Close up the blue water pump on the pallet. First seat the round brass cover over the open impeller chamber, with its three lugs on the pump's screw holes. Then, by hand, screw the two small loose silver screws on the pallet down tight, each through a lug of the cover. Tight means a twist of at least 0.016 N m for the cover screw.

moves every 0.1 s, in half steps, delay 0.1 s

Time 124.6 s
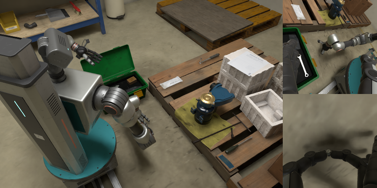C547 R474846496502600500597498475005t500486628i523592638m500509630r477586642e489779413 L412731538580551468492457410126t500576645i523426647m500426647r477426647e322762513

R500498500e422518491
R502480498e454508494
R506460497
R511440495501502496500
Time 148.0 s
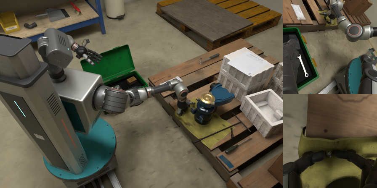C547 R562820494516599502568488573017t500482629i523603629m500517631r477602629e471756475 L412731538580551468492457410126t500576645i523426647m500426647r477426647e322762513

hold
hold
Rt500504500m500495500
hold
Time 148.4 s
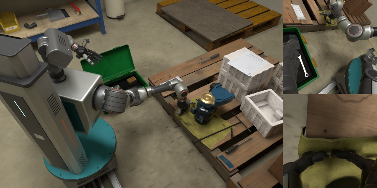C547 R562821494516599502568488573016t500483629i523603629m500516631r477602629e471756475 L412731538580551468492457410126t500576645i523426647m500426647r477426647e322762513

Rt500504500m500495500
Rt500504500m500495500
Rm500495500
Rt500504500m500495500
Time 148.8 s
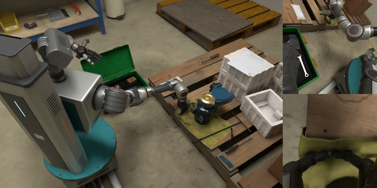C547 R562821494516599502568488573006t500487629i523603629m500510631r477602629e471756475 L412731538580551468492457410126t500576645i523426647m500426647r477426647e322762513

Rt500504500m500495500
Rt500502499i500499501m500496498r500499501
Rt500504497i500495504m500492495r500495504
Ri500494505r500494505
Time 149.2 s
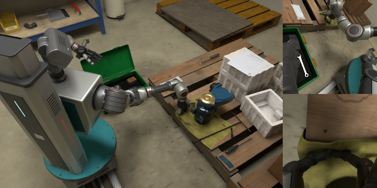C547 R562821494516599502568488573004t500488630i523602629m500509632r477602630e471756475 L412731538580551468492457410126t500576645i523426647m500426647r477426647e322762513

Ri500494505r500494505
R500498500i500494505r500494505
R500494500i500494505r500493505
R500492500i500494505r500494504
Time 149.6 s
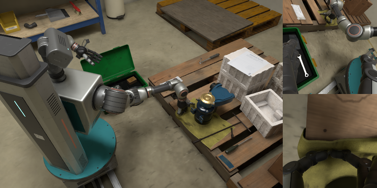C547 R562820494517599502568487572004t500487630i523598633m500509632r477594636e471756475 L412731538580551468492457410126t500576645i523426647m500426647r477426647e322762513

R500492500i500494505
R500490500r500496503
R500492500r500496503
R500496500r500497502
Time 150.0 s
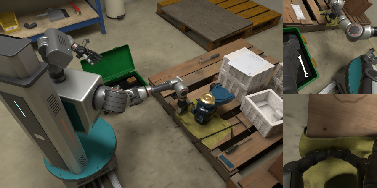C547 R562818494516599502568487573004t500487630i523592638m500509632r477589640e471755476 L412731538580551468492457410126t500576645i523426647m500426647r477426647e322762513

Rr500501499
hold
Rr500501499
R500494500r500498501
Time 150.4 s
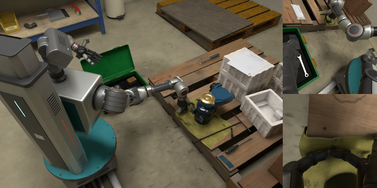C547 R562818494516599502568488573004t500487630i523591638m500509632r477588640e471755476 L412731538580551468492457410126t500576645i523426647m500426647r477426647e322762513

R500486500
R499480506r500497502
R496478514
R494482527
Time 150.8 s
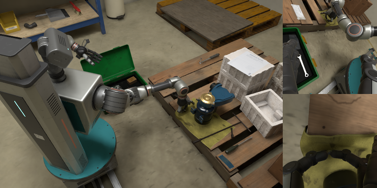C547 R562814495516599502568487573004t500487630i523591638m500509632r477586642e471755477 L412731538580551468492457410126t500576645i523426647m500426647r477426647e322762513

R490492541
R487500547
R487500551
R489500551r500501499
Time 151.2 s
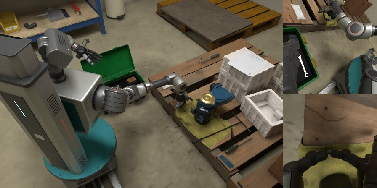C547 R560813504516599501568488572004t500487630i523591638m500509632r477585642e470752479 L412731538580551468492457410126t500576645i523426647m500426647r477426647e322762513

R489502547
R491506537
R494514525r500498501
R496518516
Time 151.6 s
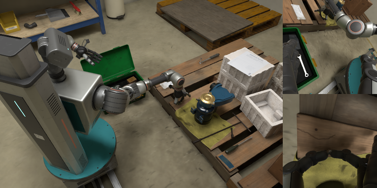C547 R557814514516599501568488573004t500487630i523591638m500509632r477585642e471750481 L412731538580551468492457410126t500576645i523426647m500426647r477426647e322762513

R499518506
R500512502
hold
hold
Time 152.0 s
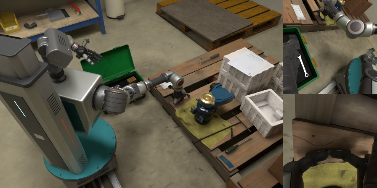C547 R557817515516599502568488573004t500487630i523591638m500509632r477583643e472750481 L412731538580551468492457410126t500576645i523426647m500426647r477426647e322762513

hold
Rt500502499m500496498
Rt500501500m500499500
R500502498t500499500m500501500
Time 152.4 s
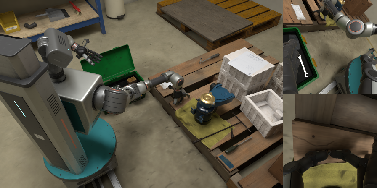C547 R557817515516599502568487573004t500487630i523591638m500509632r477583643e472750481 L412731538580551468492457410126t500576645i523426647m500426647r477426647e322762513

R500502498t500498500m500502500
Rt500497500m500503500
Rt500496500m500504500
Rt500493499i500505496m500509499r500509494
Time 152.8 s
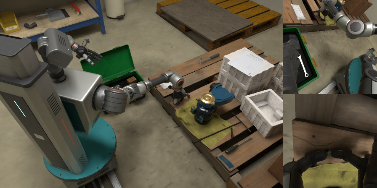C547 R557817515516599502568488573008t500485630i523591638m500511632r477583643e472750481 L412731538580551468492457410126t500576645i523426647m500426647r477426647e322762513

Rt500495499i500507495m500507499r500513491
Ri500508494r500513491
Rt500499500i500507494r500510493
Ri500505496r500507495
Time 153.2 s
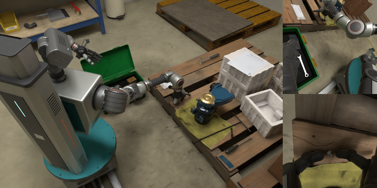C547 R557817514516599502568488573021t500480629i523599632m500518631r477597633e472750481 L412731538580551468492457410126t500576645i523426647m500426647r477426647e322762513

Ri500503497r500505496
Ri500503497
hold
hold
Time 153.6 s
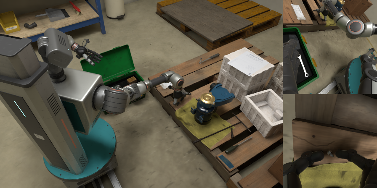C547 R557817514516599502568488573021t500480629i523602629m500518631r477602630e472750481 L412731538580551468492457410126t500576645i523426647m500426647r477426647e322762513

R500494500
R500490500
R500488500499492504500
R502488500499482510500
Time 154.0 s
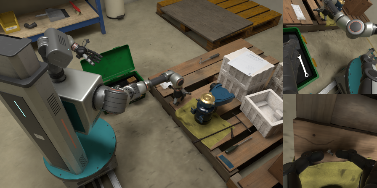C547 R557816515516599502567488573021t500480629i523603629m500518631r477602629e471750481 L412731538580551468492457410126t500576645i523426647m500426647r477426647e322762513

R502488500498478514500
R502490500498478514500
R502490500498478514500
R502490500498478512500
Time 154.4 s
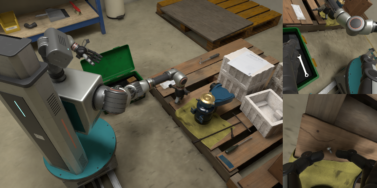C547 R557813515506600502555495583021t500480629i523603629m500518631r477602629e476748482 L412731538580551468492457410126t500576645i523426647m500426647r477426647e322762513

R500494500499486508500
hold
hold
hold
R505502507500486500500
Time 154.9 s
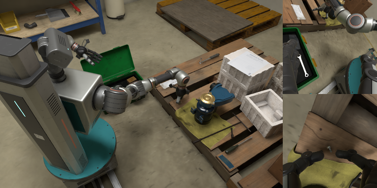C547 R557812515501600502548498588021t500480629i523603629m500518631r477602629e479746482 L412731538580551468492457410126t500576645i523426647m500426647r477426647e322762513

R508504513500470500500
R508506515500464500500
R510506514500464500500e518492501
R510506514500464500500
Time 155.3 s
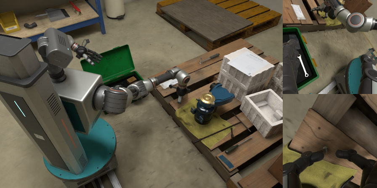C547 R558813517501600502531498595021t500480629i523603629m500518631r477602629e482746481 L412731538580551468492457410126t500576645i523426647m500426647r477426647e322762513

R508506515500466500500
R505506509502478500500
R502508502
R500510500500500500500
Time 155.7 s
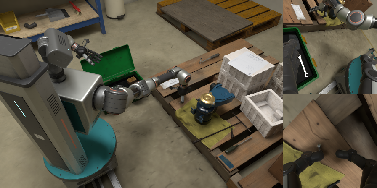C547 R560815519500600502508498600021t500480629i523603629m500518631r477602629e486745481 L412731538580551468492457410126t500576645i523426647m500426647r477426647e322762513

R500508500
R500506500
hold
R500498500
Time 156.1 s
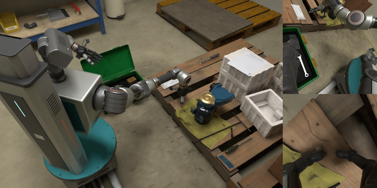C547 R560816519500600502509498600021t500480629i523603629m500518631r477602629e487745480 L412731538580551468492457410126t500576645i523426647m500426647r477426647e322762513

R500494500
R497490495
R493488489
R489492480
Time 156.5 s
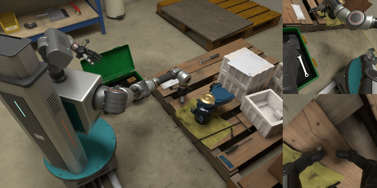C547 R560815519500600502509498600021t500480629i523603629m500518631r477602629e486745481 L412731538580551468492457410126t500576645i523426647m500426647r477426647e322762513

R487496474
R492498483
hold
R500500500
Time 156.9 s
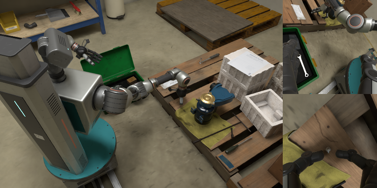C547 R558814515500600502509498600021t500480629i523603629m500518631r477602629e481748480 L412731538580551468492457410126t500576645i523426647m500426647r477426647e322762513

hold
R500502500
R500512498500502500500
R500522498502504500500
R500522498
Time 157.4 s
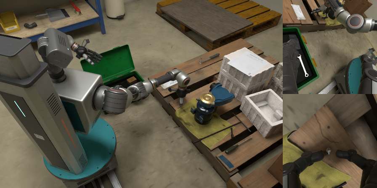C547 R558816515500600502510498599021t500480629i523603629m500518631r477602629e482748480 L412731538580551468492457410126t500576645i523426647m500426647r477426647e322762513

R500518500
R500510500
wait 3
R500502500
R500504500t500500501
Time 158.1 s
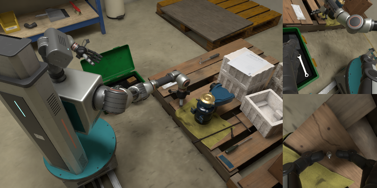C547 R558818514500600503510497599021t500480629i523603629m500518631r477602629e482749479 L412731538580551468492457410126t500576645i523426647m500426647r477426647e322762513

hold
hold
R500500500500496500500
R502498500500494500500t500500501
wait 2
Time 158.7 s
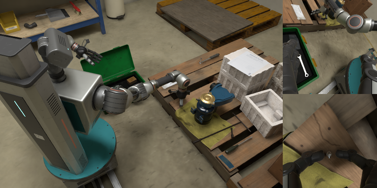C547 R558818514500600503508497600021t500480629i523603629m500518631r477602629e482749479 L412731538580551468492457410126t500576645i523426647m500426647r477426647e322762513

R502502500
R500504500
R500504500
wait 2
Rt500505500m500495500
hold
Rm500495500
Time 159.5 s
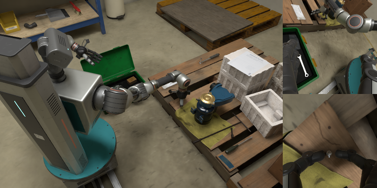C547 R559818514500600503508497600016t500482629i523603629m500516631r477602629e483749479 L412731538580551468492457410126t500576645i523426647m500426647r477426647e322762513

Rt500503500m500495500
Rt500503500m500495500
Rm500495500
Rt500499500i500499501m500498499
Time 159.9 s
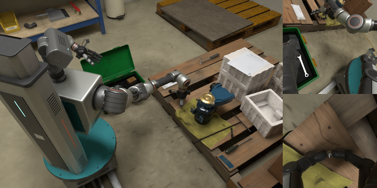C547 R559818514500600503508497600008t500486629i523603629m500511631r477602629e483749479 L412731538580551468492457410126t500576645i523426647m500426647r477426647e322762513

Rt500501499i500495504m500496497r500495504
Ri500494505r500494505
Rt500503499i500494505m500495498r500494505
Ri500494505r500494505
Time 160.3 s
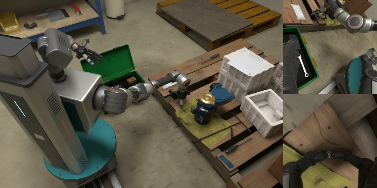C547 R558818515500600503508497600007t500486628i523598633m500510630r477598633e483749479 L412731538580551468492457410126t500576645i523426647m500426647r477426647e322762513

Ri500494505r500493505
Ri500493505r500493505
R498500500
R498498502r500495503
